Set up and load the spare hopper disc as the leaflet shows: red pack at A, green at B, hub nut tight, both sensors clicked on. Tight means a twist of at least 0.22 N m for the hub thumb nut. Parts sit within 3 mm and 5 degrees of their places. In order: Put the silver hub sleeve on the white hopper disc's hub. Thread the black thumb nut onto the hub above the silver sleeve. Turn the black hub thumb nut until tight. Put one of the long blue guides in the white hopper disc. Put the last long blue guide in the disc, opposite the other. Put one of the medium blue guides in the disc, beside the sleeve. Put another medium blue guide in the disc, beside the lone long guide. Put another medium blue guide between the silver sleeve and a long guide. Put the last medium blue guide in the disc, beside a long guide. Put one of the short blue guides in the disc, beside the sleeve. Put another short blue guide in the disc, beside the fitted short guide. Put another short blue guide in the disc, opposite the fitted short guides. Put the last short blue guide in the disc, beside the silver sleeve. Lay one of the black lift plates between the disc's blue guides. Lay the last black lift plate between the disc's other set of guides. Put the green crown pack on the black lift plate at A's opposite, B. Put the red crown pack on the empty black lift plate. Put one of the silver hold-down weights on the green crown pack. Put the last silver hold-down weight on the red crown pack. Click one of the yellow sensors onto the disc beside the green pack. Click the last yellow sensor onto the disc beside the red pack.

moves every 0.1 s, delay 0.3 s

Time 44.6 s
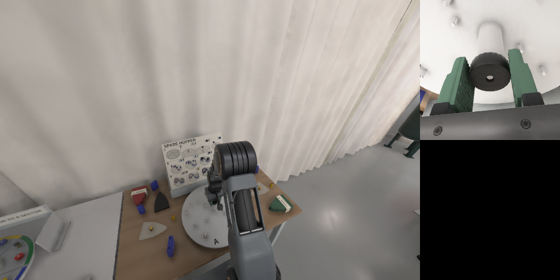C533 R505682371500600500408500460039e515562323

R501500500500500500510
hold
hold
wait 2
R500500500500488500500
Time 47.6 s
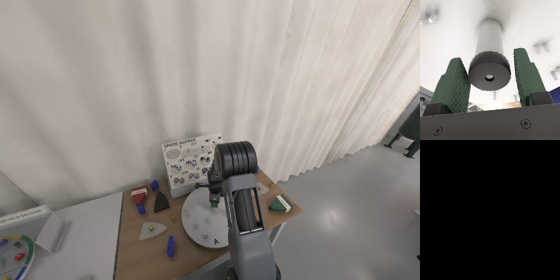C533 R506682371500600500499500600049e515562323

R499500500500446500500
R500500500500446500500
R500500500500446500500
R500500500500458501500
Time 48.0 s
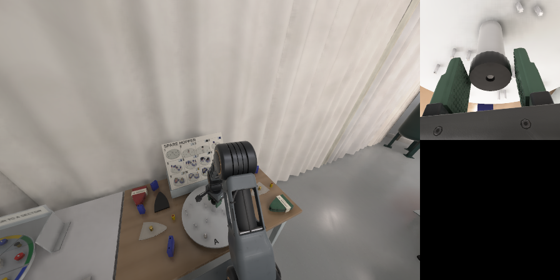C533 R506682371500600500425501566049e515563323

R500500500500480501500
hold
hold
R500500500500501500486
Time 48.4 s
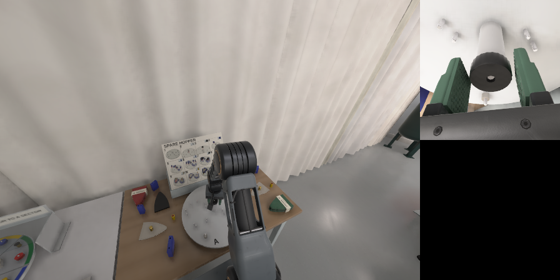C533 R506682371500600500400500504049e515563323

hold
hold
hold
hold
hold
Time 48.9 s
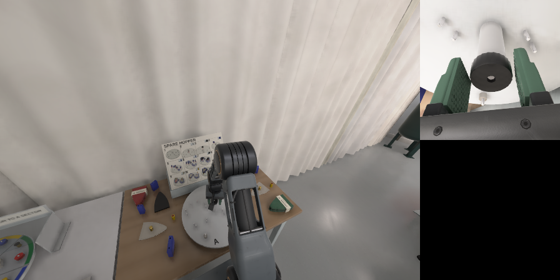C533 R506682371500600500400500503045e515563323

R501500500500512499500
R501500500500534499500
R501500500500549499500
R501500500500554499500
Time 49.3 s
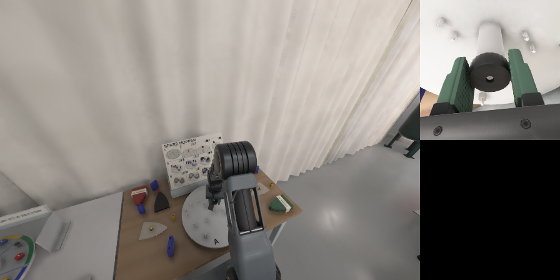C533 R505682371500600500400500505039e515563323

R501500500500555499500
R501500500500555499500
R501500500500554500500
R501500500500554500500
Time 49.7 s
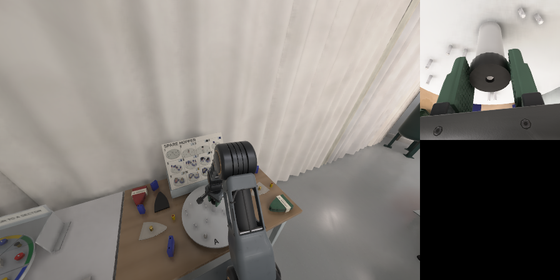C533 R506682371500600500430500571039e515563323

R501500500499554500500
R501500501499555500500
R501500501500555500500
R501499501500554500500
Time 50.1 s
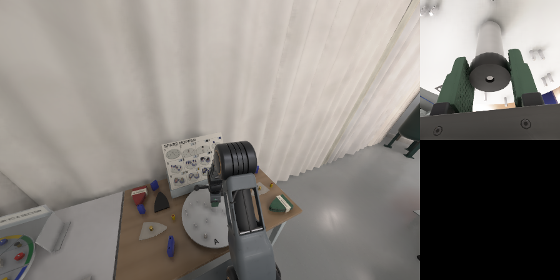C533 R506682371500600500506500600039e515563323

R501499501500554500500
R502499501500554500500
R502500501500554500500
R502500501500554500500
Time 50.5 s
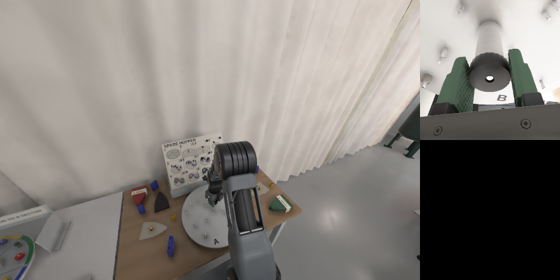C533 R506682371500600500578500562039e515563323

R502500501500555500500
R502500501500555500500
R502500501500554500500
R502500501500554500500
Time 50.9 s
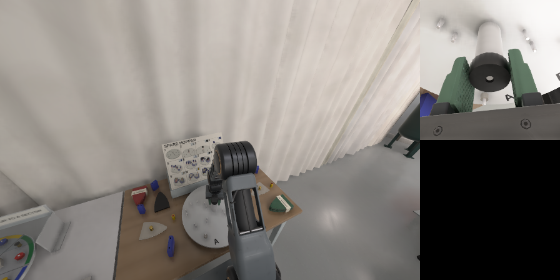C533 R506682371500600500599500484039e516563323

R502500501500555500500
R502500501500554500500
R503500501500554500500
R502500501500554500500
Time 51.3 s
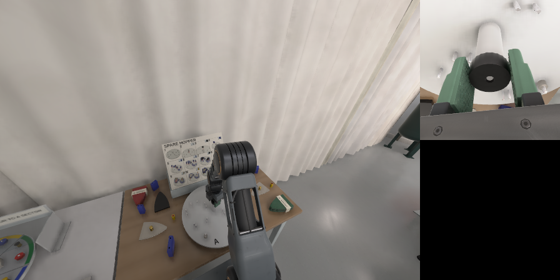C533 R506682371500600500554500416039e515563323

R502500500500554500500
R502500500500554500500
R502500500500555500500
R502500500500555500500
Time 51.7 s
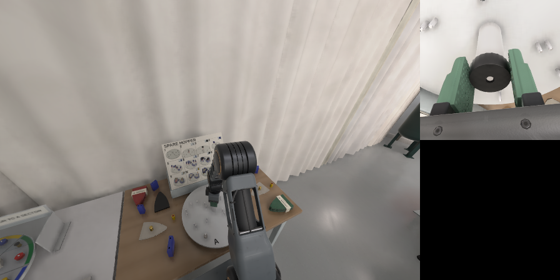C533 R506682371500600500474500404039e515563323

R502500500500541500500
R502500500499520500500
hold
hold
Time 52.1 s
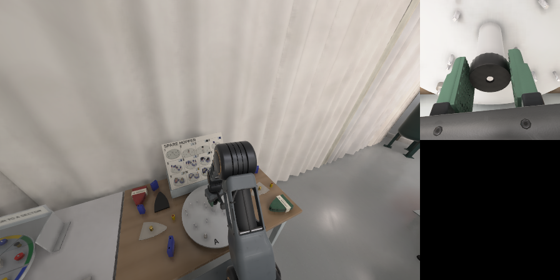C533 R506682371500600500412500453039e515563323

R501500500500500500500
hold
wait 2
R500500500500500500500
hold
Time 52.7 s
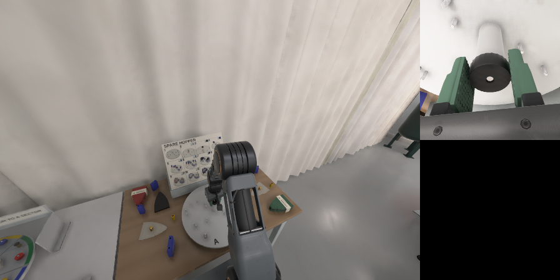C533 R505682371500600500407500463039e515563323

hold
hold
R500500500500500500514
R500500500500500500510
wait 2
R500500500500499500500
R501500500500485500500
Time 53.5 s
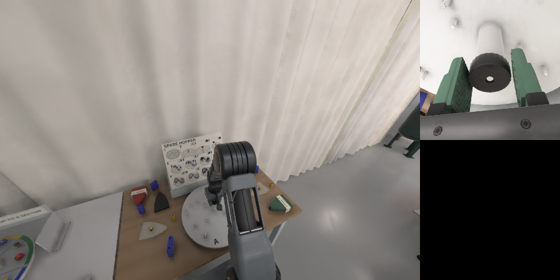C533 R505682371500600500407500463048e515563323

R501500500500464500500
R501499500500451500500
R501499500500448500500
R501500500500449500500
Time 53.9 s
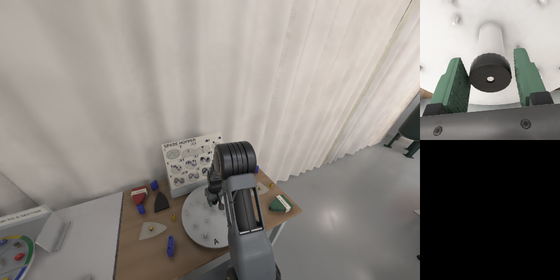C533 R506682371500600500415500447049e515563323

R500500500500449500500
R500500500500448500500
R500500500500448500500
R500500500500448500500
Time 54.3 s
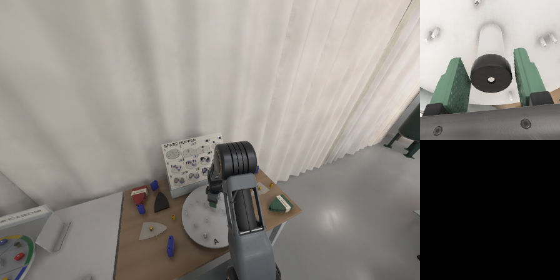C533 R506682371500600500478500402049e515563323

R500500500500449500500
R500500500500449500500
R500500500500448500500
R501500500499448500500
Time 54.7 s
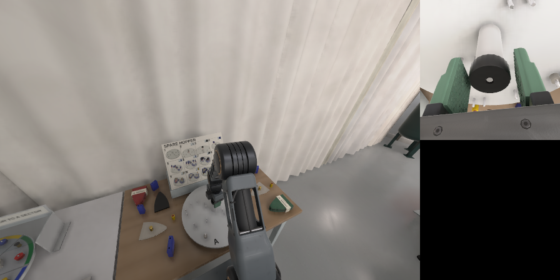C533 R506682371500600500555500416049e515563323

R501500500499448500500
R500500500500449500500
R500500500500448500500
R500500500500448500500
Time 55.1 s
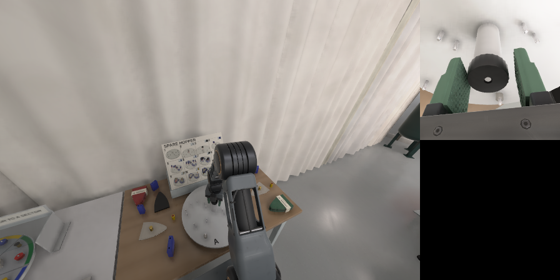C533 R506682371500600499598500481049e515563323

R500500500500448500500
R500500500500462500500
R500500500500484500500
hold
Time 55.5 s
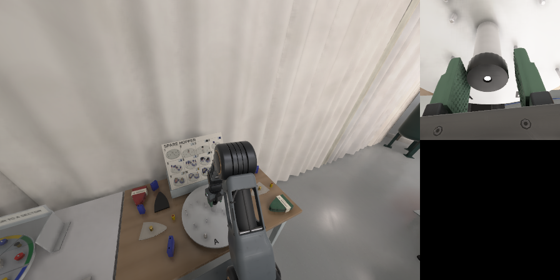C533 R506682371500600500582500557049e515563323

R500500500500500500482
hold
hold
hold
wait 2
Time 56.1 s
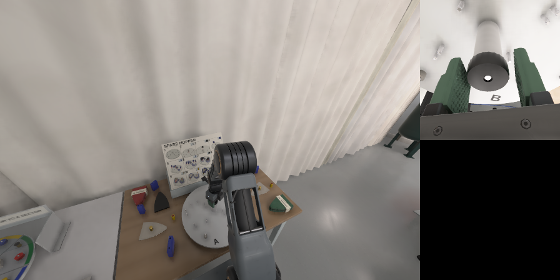C533 R506682371500600500566500575049e515563323

hold
R501500501500514500500
R500500501500535500492
R500500502500549500500
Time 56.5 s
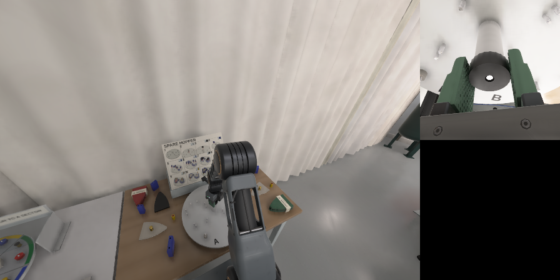C533 R506682371500600499566500575039e515563324

R501500502500552500500
R501500502500552500500
R501500502500553500500
R501500502500553499500
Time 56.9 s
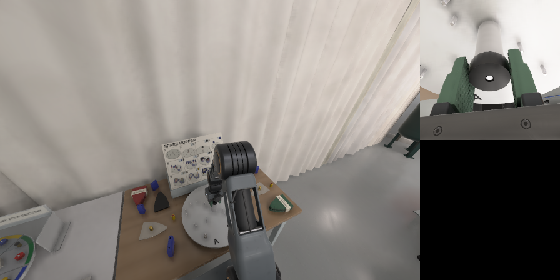C533 R506682371500600499595500530039e515563324

R501500502500552499500
R502500502500553499500
R502500502500553499500
R502500501500552499500
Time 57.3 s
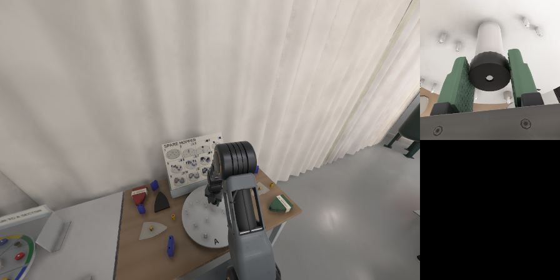C533 R506682371499600499588500453039e515563324

R503500501500553499500
R503500501500540499500
R501500500500518500500
R500500500500506500500
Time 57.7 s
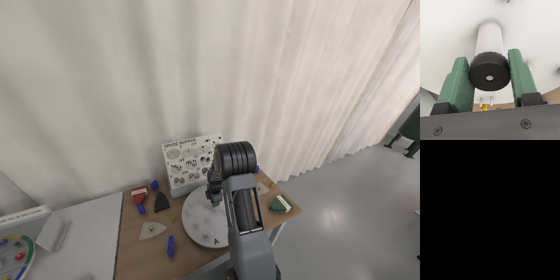C533 R506682371500600500528500404039e515563323

R500500500
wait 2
R500500500500502500514
R500500500500502500512
hold
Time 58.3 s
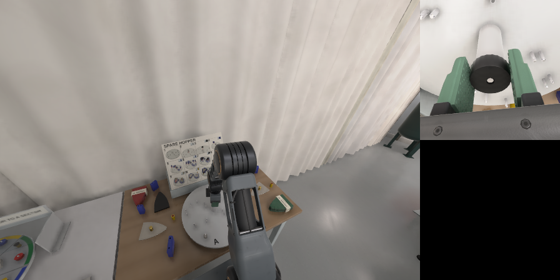C533 R506682371500600500504500400039e515563324

hold
hold
hold
R500498500
R500489500
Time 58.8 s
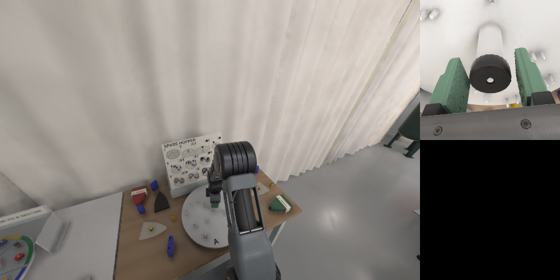C533 R506682371500600500503500400051e515563323

R497481499500499500488
R490482492500493500500
R484488486500487500500
R482495483500484500500
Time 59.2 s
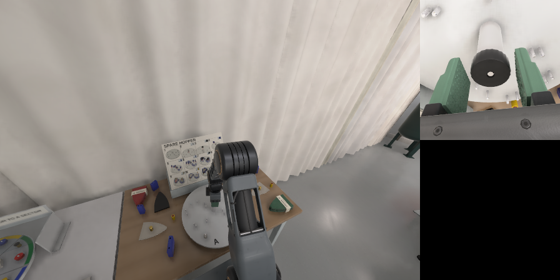C533 R506679371500600500503500400046e515562322

R481499483500483500500
R480503483500483500500
R479504483500482500500
R479505483500482500500
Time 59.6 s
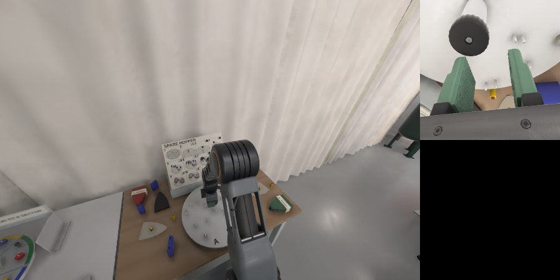C533 R499675365500600500522500403039e513557316

R480505484500482500500
R481505483499482500500
R481504483500482501500
R481505483500483501500
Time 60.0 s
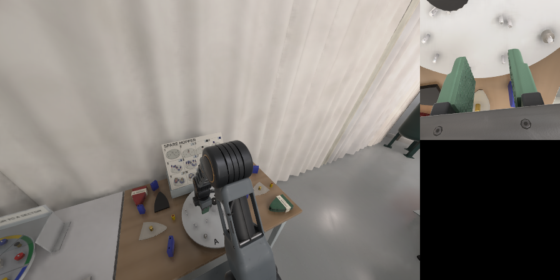C533 R489677357500600501548500412039e509557313

R480505482500483500500
R479505483500482500500
R479504483499482500500
R479505482499482500500
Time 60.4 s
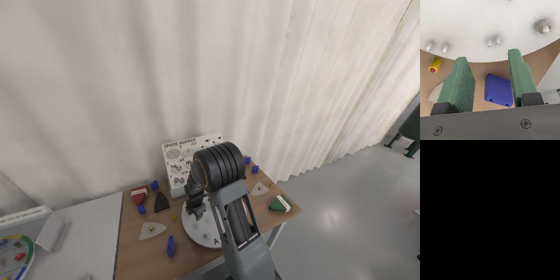C533 R481679350500600500570500429039e504557311

R479505482500482500500
R480505483500483500500
R480504483500482501500
R480505483500482501500
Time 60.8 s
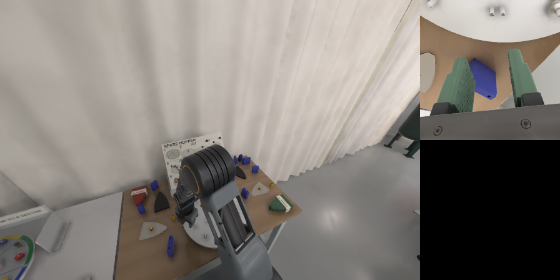C533 R471681342500600500587500452039e498557309

R481507483500482500500
R481507484500483500500
R481508484499483500500
R482510485499483500500
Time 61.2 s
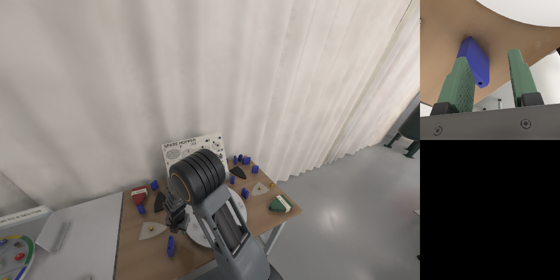C533 R462683334500600501597500477039e492559306

R484512487500484500500
R489512491500490501500
R494510495500496501500
R497505499
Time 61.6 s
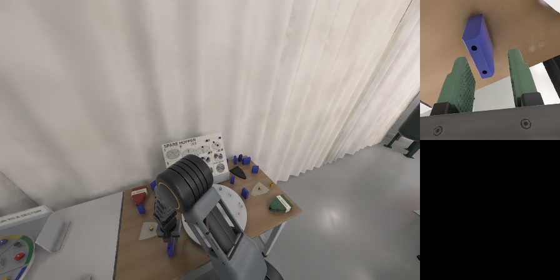C533 R454688327500600500600500504039e485562304

hold
hold
R501501500
R500507500
